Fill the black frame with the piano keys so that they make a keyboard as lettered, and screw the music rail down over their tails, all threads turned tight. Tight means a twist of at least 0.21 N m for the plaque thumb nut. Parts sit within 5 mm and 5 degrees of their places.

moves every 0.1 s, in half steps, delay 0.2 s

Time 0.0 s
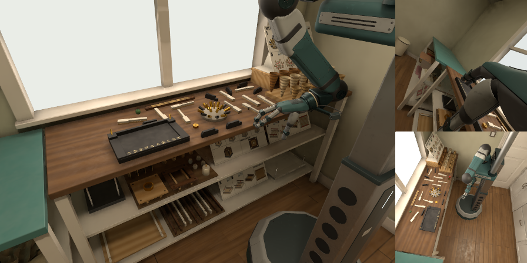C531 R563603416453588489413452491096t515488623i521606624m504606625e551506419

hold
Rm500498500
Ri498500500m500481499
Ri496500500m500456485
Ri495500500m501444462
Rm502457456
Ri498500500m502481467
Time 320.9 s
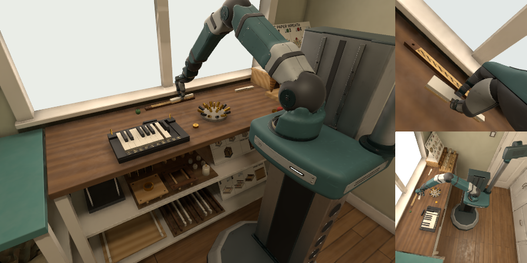C531 R476622534500600500446500584000t515535624i516555626m506544567e531512452

R463476401498484499500
R462486398498484499500
R461494397498484499500m500501498
R459498396498482499500
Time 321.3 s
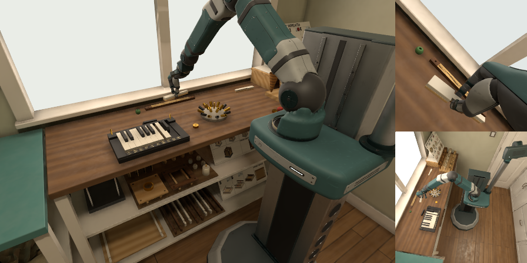C531 R469614514500600501438499578000t515535624i516555626m506544564e530502441

R459498396498482499500
R459500396500482500500
R459502396500480500500
R459500396500480500500
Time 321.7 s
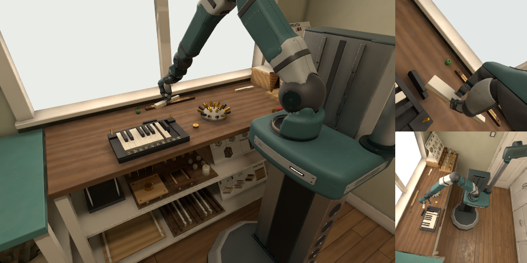C531 R461613492500600500428500569000t515535624i516555626m506545563e528497432

R460500395498480499500
R460498395498480499500
R460500395500478500500
R459500396499478502500
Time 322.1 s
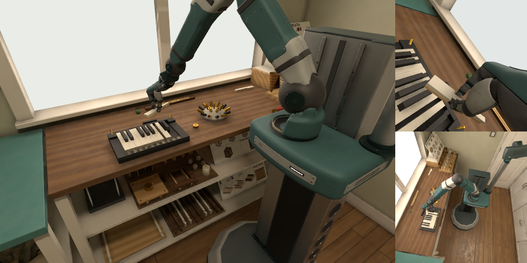C531 R453613471500600500418500557000t515535624i516555626m506545563e525494423

R461500400497480501500
R468500416498484499500
R477500436500486500500
R487500464
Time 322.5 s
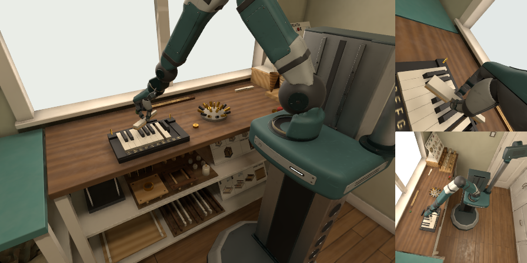C531 R445613450500600500410500543000t515535624i516555626m506545563e522493415

R495500485
hold
hold
hold
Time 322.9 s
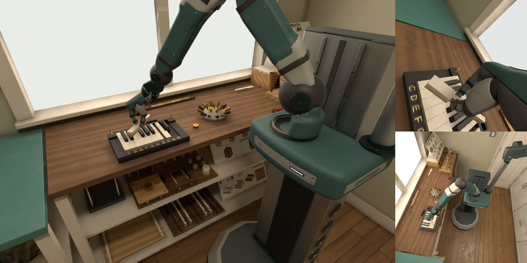C531 R443613443500600500408500539000t515535624i516555626m506545563e522493413

R500498500500500500500
hold
R500498500
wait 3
B496500500
B489500500
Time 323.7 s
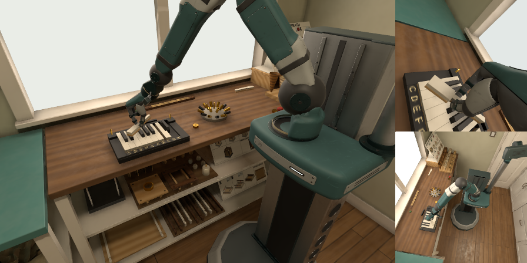C531 R442613443500600500408500539000t515535624i516555626m506545563e522493413

B481500500
B474500500
B467500500
B460500500
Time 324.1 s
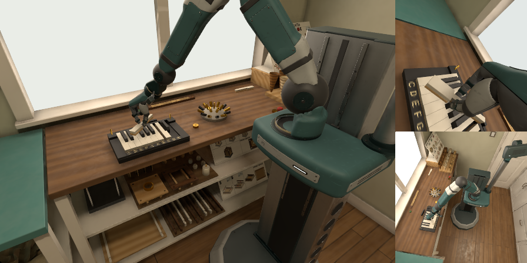C531 R447613446500600500408500539000t515535624i516555626m506545563e528493417

B453500500
B447500500
B443500500
B439500501
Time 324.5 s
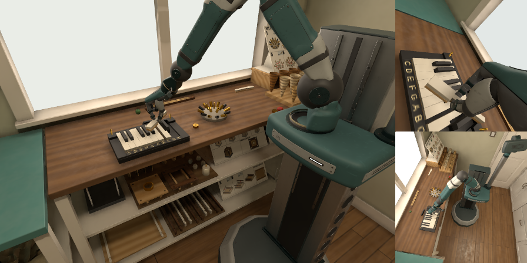C531 R463613456500600500408500539000t515535624i516555626m506545563e546493428

B435500501
B432500500
B430500500
B429500500
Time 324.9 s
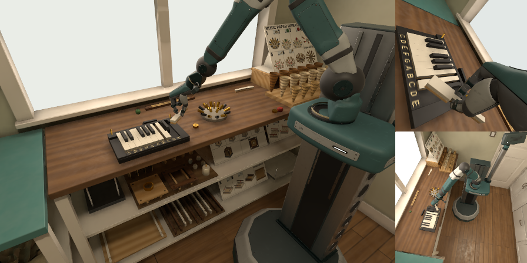C531 R487613470500600500408500539000t515535624i516555626m506545563e570493442

B429500500
Rt503511496 B430500500
B431500501
B434500501
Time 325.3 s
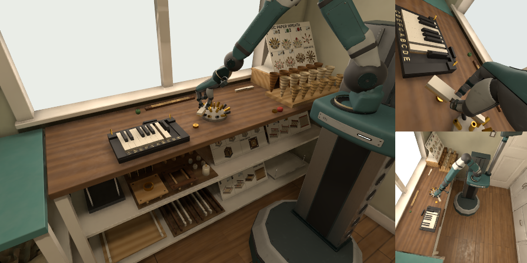C531 R513613486500600500408500539000t515535624i516555626m506545563e596493458

B437500500
B441500500
B446500500
B452500500
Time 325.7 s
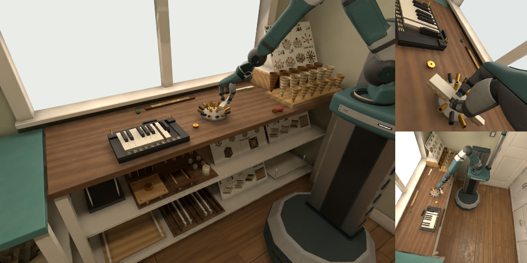C531 R538613500500600500408500539000t516535624i516555626m506545563e620493472

B458500500
B464500500
B472500500
B479500500
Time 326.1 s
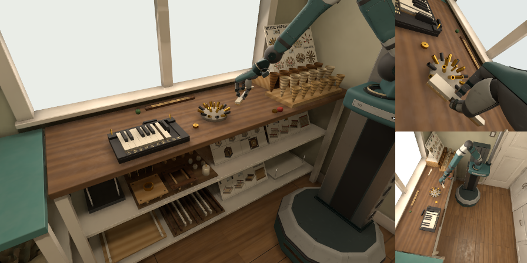C531 R555613511500600500408500539000t516535624i516555626m506545563e636493482

B487500500
B494500500
Rt501511497
hold
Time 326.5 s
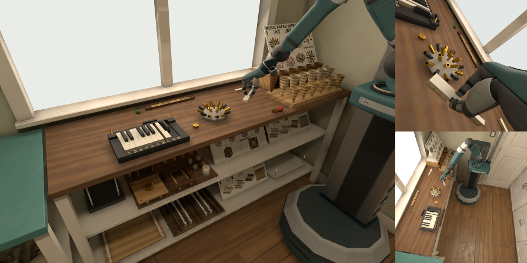C531 R562613515500600500408500539000t516535624i516555626m506545563e642493485

hold
hold
R493536496502498501500
R484572492
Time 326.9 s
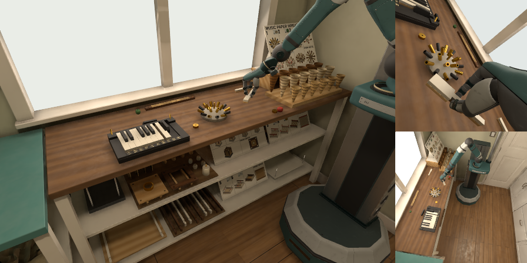C531 R562613515500600500408500539000t516535624i516555626m506545563e642493485

R480592490501498503500
R480592490502496504500
R490576494
R497554498t500508497i501492497
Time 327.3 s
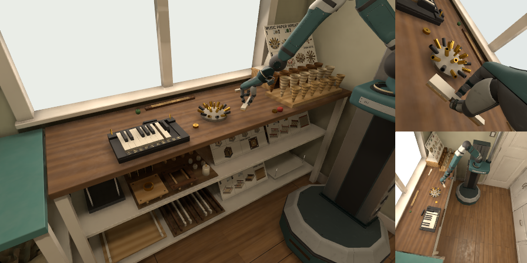C531 R559629513499600501407499537000t516535624i516555626m506545563e630504489

R499526497t500503499i500497499
R499508497t500499500i500501500
R500500500t501497500i500503500
Rt500495500i499505500
